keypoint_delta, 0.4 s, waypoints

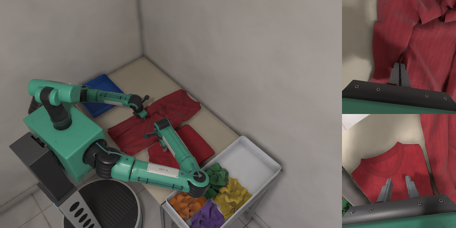R -46 1412 858, 0 100 0, -42 0 91, 34. L -189 1522 1150, 17 98 14, 64 0 -76, 3. Base. Camera 1543, 0 79 61, 100 0 0

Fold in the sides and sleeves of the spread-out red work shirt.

R501500500500500499499500499 L501498499508500491491500511 B500500500
